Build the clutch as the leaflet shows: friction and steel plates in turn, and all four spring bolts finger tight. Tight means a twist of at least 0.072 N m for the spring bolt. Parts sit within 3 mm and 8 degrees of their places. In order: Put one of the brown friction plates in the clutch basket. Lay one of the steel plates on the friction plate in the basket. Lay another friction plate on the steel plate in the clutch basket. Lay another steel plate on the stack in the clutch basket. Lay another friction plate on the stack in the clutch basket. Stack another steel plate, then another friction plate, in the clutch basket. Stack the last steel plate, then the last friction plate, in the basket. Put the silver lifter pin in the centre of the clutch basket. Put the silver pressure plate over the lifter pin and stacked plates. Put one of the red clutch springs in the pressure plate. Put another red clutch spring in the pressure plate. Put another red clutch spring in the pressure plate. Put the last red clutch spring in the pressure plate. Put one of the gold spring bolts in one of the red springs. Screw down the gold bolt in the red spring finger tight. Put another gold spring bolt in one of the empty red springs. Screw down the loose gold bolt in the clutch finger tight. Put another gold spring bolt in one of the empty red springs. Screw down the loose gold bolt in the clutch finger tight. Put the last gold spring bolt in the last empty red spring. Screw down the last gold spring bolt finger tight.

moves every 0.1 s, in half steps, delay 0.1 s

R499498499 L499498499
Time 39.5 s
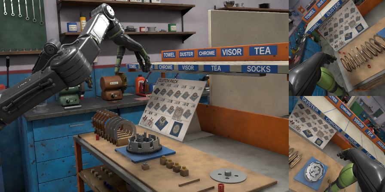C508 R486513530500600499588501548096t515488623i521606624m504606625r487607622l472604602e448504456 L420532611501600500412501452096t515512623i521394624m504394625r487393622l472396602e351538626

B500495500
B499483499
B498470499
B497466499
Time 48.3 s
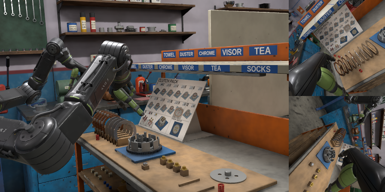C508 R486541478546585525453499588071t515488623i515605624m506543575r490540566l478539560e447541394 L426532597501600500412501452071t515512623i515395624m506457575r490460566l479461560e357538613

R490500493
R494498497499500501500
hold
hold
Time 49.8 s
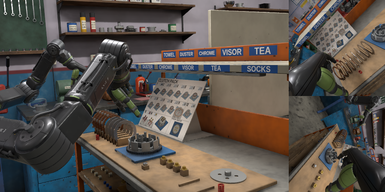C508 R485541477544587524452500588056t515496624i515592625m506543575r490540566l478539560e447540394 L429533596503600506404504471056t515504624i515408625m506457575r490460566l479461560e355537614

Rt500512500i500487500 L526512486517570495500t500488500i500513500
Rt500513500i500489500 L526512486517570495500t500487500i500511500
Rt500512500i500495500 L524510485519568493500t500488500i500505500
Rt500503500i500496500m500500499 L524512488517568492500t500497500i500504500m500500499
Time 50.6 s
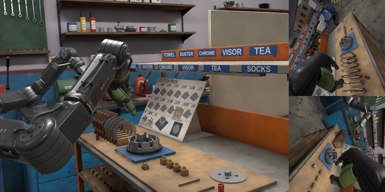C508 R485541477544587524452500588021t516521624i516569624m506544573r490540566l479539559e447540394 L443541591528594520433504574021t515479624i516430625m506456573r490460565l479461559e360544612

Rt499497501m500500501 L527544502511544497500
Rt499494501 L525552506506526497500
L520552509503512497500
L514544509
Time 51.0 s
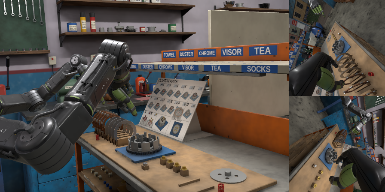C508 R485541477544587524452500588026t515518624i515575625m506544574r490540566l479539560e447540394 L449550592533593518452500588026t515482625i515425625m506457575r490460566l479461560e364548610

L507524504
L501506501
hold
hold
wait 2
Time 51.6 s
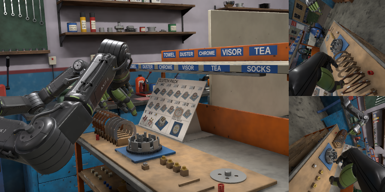C508 R485541477544587524452500588027t515518624i515575625m506544574r490540566l479539560e447540394 L451555593534592518452500588026t515482625i515425625m506457575r490460566l479461560e364551610

L496496501
hold
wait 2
Lt501486500i500511500
hold
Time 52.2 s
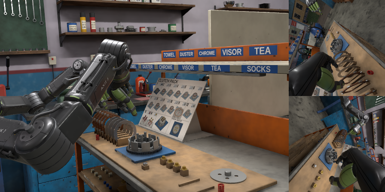C508 R485541477544587524452500588027t515518624i515575625m506544574r490540566l479539560e447540394 L450555593534592518452500588022t515479625i515427625m506457575r490460566l479461560e364551610

Lt500486499i500512500
Lt500495500i500505500
Lt499497500i500505500
Lt500499499i500503499m500500499
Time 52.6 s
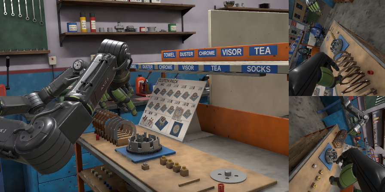C508 R485541477544587524452500588027t515518624i515575625m506544574r490540566l479539560e447540394 L450555593534592518452500588005t515467625i515438625m506457575r490460566l479461560e364551610

Lt500493498i501508498m500500497r500500498l500500498
Lt500498500i500502500m500500499r500501500l500501500
L499506501t500495499i500504499m500500499r500500499l500500499
L506522506t501492498i501507498m500500497r500500497l500500497
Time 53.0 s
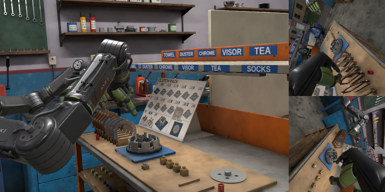C508 R485541477544587524452500588027t515518624i515575625m506544574r490540566l479539560e447540394 L450555593534592518452500588000t515462624i516443625m506457573r490460565l479461559e363551610

L511534509t500503501i500497501m500500502r500500501l500500501
L512536510i499495502m500500502r500500502l500500502
L511534509501500499500r500500502l500500502
L511534509m500500501
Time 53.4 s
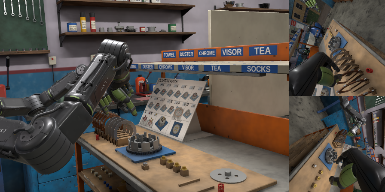C508 R485541477544587524452500588027t515518624i515575625m506544574r490540566l479539560e447540394 L453562595534592518452500588000t515464624i516442625m506457574r490460566l479461559e364554609

L507526507
hold
hold
hold
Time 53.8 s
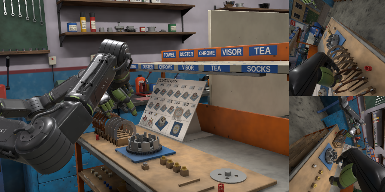C508 R485541477544587524452500588027t515518624i515575625m506544574r490540566l479539560e447540394 L455567596534592519452500588001t515465625i516441626m506457574r490460566l478461559e364556609

hold
Lt500494500i501506500
hold
Lt500494500i501506500
Lt500498499i500503499
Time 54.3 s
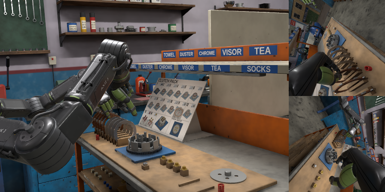C508 R485541477544587524452500588027t515518624i515575625m506544574r490540566l479539560e447540394 L455567596534592519452500588000t515461625i516445626m506457574r490460566l478461559e364556609

Lt501494497i501507497m500500499r500500499l501500499
Lt501490496i502511495m500500497r500500497l501500497
Lt501486495i501509496
Li501507497m500500497r500500497l501500497
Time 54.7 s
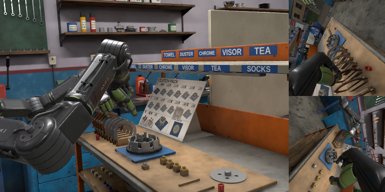C508 R485541477544587524452500588027t515518624i515575625m506544574r490540566l479539560e447540394 L455567596534592519452500588000t515463625i517450625m506457572r490460563l479461557e364556609

L499494499t501487496i501506497m500500497r500500497
L497476500i501506497m500500497r500500497l500500498
L497456500i501506497m500500497r500500497l500500498
L494446497
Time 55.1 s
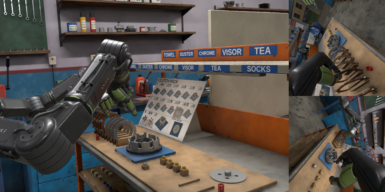C508 R485541477544587524452500588027t515518624i515575625m506544574r490540566l479539560e447540394 L455562596534592519452500588000t515463625i517450625m506457568r490460560l479461554e365554609

L490442496i501506497m500500497r500499497l500499498
L476432490
L464424479503502500500t502486495i501506497m500500497l500499498
L464426462513508499500i501506497m500499498r499499499l500499499
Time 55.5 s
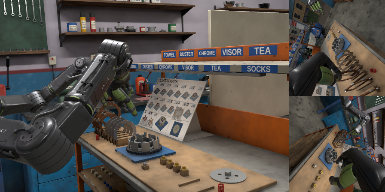C508 R485541477544587524452500588027t515518624i515575625m506544574r490540566l479539560e447540394 L451550594534592519452499588000t515462625i517450625m506457565r491459557l479460552e366549609

L477438444523516498500
L506474428538528497500
L532510420548536495500i501506497m500499499r500498499l500499499
L543528420554538496500
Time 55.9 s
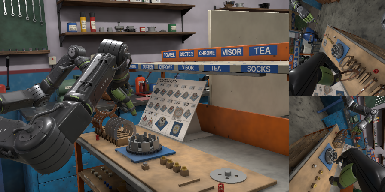C508 R485541477544587524452500588027t515518624i515575625m506544574r490540566l479539560e447540394 L451541579542583536470475592000t515462625i517450625m506455563r490458556l478459551e373541605

L543530420555540494500
L541530422552540494500
L540530423552540494500e548480457
L540532423554540493500e548482454
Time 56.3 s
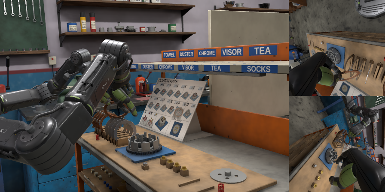C508 R485541476544587524452500588027t515518624i515575625m506544574r490540566l479539560e447540394 L461547564556565551492443582000t515462625i517450625m506455563r490457556l478458551e383539598

Re501498501 L540530423554540493500
L541532425552540494500
L541536427554540496500
L540530429552540494500
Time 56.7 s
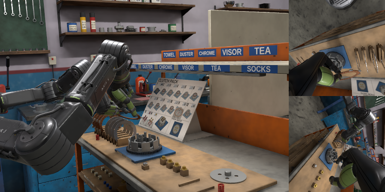C508 R485541476544587524452500588027t515518624i515575625m506544574r490540566l479539560e447541394 L472554547574540554509414551000t514462625i517450625m506455563r490457556l478458551e393536587

L538536430550538494500
L532542447537528495500
L523548464523516498500
L516548479510508499500
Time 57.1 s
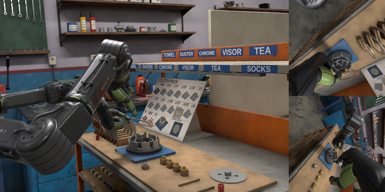C508 R485541476544587524452500588027t515518624i515575625m506544574r490540566l479539560e447540394 L481562533587521544515403517000t514462625i517450625m506455563r490457556l478458551e401535574

L510540488t504486495i501505497
L503524497
L497506500
hold
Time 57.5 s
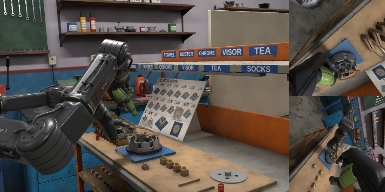C508 R485541477544587524452500588027t515518624i515575625m506544574r490540566l479539560e447540394 L483569530588519543515402514000t515462625i517450625m506455563r490457556l478458551e403539571

hold
L499510499496496487500
L499524496489490477500e500518506
L497530497492492483500e499520501
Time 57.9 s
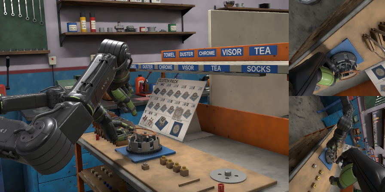C508 R485541476544587524452500588027t515518624i515575625m506544574r490540566l479539560e447540394 L483571530588515544508402517000t515462624i517450625m506455563r490457556l478458551e403541571

L496528498497498491500
L496526498497500497500
L496526501
L499522501
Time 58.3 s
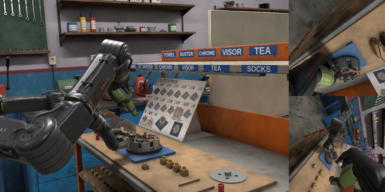C508 R485541477544587524452500588027t515518624i515575625m506544574r490540566l479539560e447540394 L483577530588511546502402520000t515462624i517450625m506455563r490457556l478458551e403545572

L497518500
L496510501
hold
hold
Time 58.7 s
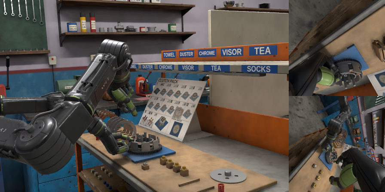C508 R485541476544587524452500588027t515518624i515575625m506544574r490540566l479539560e447540394 L483581530588511546502402520000t515462624i517450625m506455563r490457556l478458551e402547572

hold
Rt500513500i500489500 L497494500t502493498i501503499
L496492498t499500500i500499500
Rt500512500i500488500 L492492497t500502500i499498501
Rt500504499i500495499r500500499l500500499 L485492495t500503499i499496501
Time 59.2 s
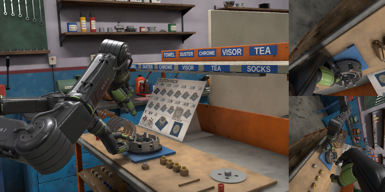C508 R485541476544587524452500588011t515529624i515566625m506544574r490540566l479539560e447540394 L483580530588511546502402520000t515464625i517449625m506455563r490457556l478458551e402547572

Rt501516495i502484495m500500497r500500497l500500498 L476492490t500506499i498488501m500501503r500501502l500501501
Rt500503499i500495499m500500499r500500499l500500499 L469490485t500506500i498487500m500501507r500503503l501503503
Rt501512496i502487496m500500498r500500499l500500499 L468476484t500502500i499493499m500502507r500502506l500501504
R497498506t500494503i499506503m500500502r500500502l500500501 L468458487499498501500t500496500i500499499m500500504r500501504l500501503
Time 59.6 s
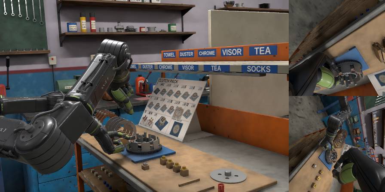C508 R485541476544587524452500588000t515539622i517555623m506544573r490540565l479539558e447540394 L478579527588511546502402520007t515470624i515439626m506456568r490459558l478460553e402546572

R485498528t500503499i500498499m500500501r499500500l501500500 L462436498491494503500i500502500m500500502l501500505
R473500553t500494502i499506502m500500502r500500501l500500501 L453422514482488504500m500500502r500500502
R464500576t499495501i499505501l500500501 L448424541469480505500m500500502r500500502l501500504
R458500592i499506502 L446434562459474506500i500501500m500500502r500500502l500500502
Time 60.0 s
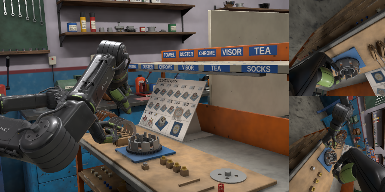C508 R483542482544587524452500588000t516539622i517554623m506544574r490540565l479539559e449540397 L471567527586516549503404527002t515466624i515440626m506456571r490460562l479461558e401541575

R457502597t500498501 L447440572455470507500m500500502r500500502e455474565
R457502597 L449440574453468506500r500500502e448470567
R455500592e528486564 L449438571453468506500r500500502e448484558
R455500592 L449442574453468509500
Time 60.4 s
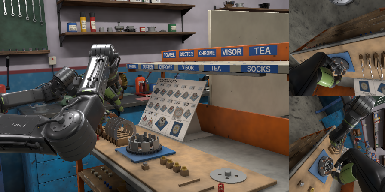C508 R474542503544587524452500588004t515533624i516560625m506544575r490540566l478539560e457540411 L459554542574538556498418558002t515466624i516441626m507457574r490460565l479461559e391536589

R460502594 L454450582450468509500
R464508598 L461462592449468507500
R468514600 L472480601450468509500
R472518598 L482492603450468509500
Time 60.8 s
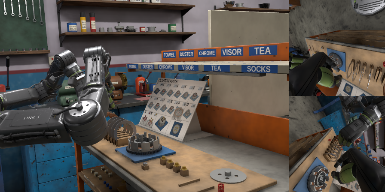C508 R465544524544587524452500588003t515533624i516560625m506544575r490540566l478539560e462536428 L448545559558563552486445582002t515466624i516441626m507457574r490460566l479461560e378538601

R482522597 L489504604452468507500
R491528595e500502581 L493510603455470507500
R494534592e495504576 L496516603456470506500
R497538586 L499520598459472506500
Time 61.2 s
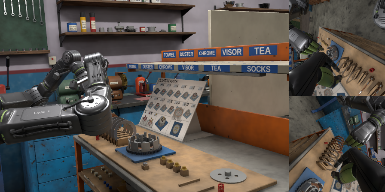C508 R461549546544587523452500588003t515533624i516560625m506544575r490540566l478539560e463536447 L445546583542583536468477592002t515466624i516441626m507457574r490460566l479461560e365544609

R507546568 L505532578469480505500
R514546547 L512540553480486502500
R519544526 L513544529490492501500e503530497
R520538512 L514540514
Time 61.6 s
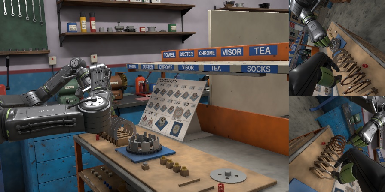C508 R463560563544587524452500588003t515533624i516560625m506544575r490540566l478539560e461541461 L446555601534592519452500588002t515466624i516441626m507457574r490460566l479461560e360552611

R513522505 L508522503500500500500
hold
hold
hold
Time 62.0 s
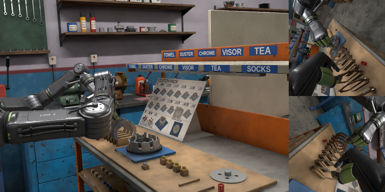C508 R465565565544587524452500588003t515533624i516560625m506544575r490540566l478539560e461544461 L448560602534592518452500588002t515466624i516441626m507457574r490460566l479461560e360553611

hold
L500498497
L502498496
R500498494 L502498493
hold
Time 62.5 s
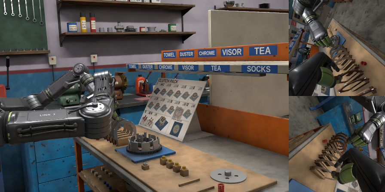C508 R465565565544586524452500588003t515533624i516560625m506544575r490540566l478539560e461544461 L448560602534592518452500588002t515466624i516441626m507457574r490460566l479461560e360554611

hold
R500496497
hold
R501502499 L501502499
R507516502500498500500 L507516502
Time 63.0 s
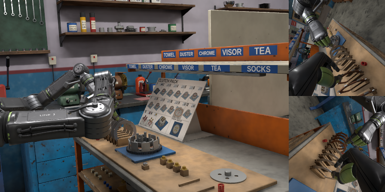C508 R466564564544586524452500588003t515533624i516560625m506544575r490540566l478539560e461544461 L448560602534592518452500588002t515466624i516441626m507457574r490460566l479461560e360554611

R514526503 L511528503
R515528505500498503500e498512504 L510530504501500499500
R513522505e498506504 L507522504
R506510500 L503510500
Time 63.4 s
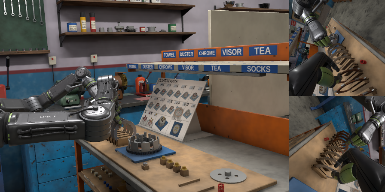C508 R469570566542587524451500587003t515533624i516560625m506544575r490540566l478539560e460546462 L451566603534592519452500588002t515466624i516441626m507457574r490460566l479461560e361556610

hold
hold
hold
hold
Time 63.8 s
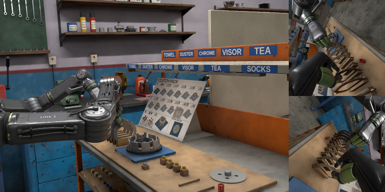C508 R469571566543587524451500587003t515533624i516560625m506544575r490540566l478539560e460546462 L451567603534592519452500588002t515466624i516441626m507457574r490460566l479461560e361557610

Rt500504500i500497500 Lt500497500i500504500
Rt500506500i501496500 Lt501495500i501505500
Ri501495500 Lt500495500i501506500
Rt500505500i501495500 Lt500496500i501506499
Rt500505500i500495500 Li500504500
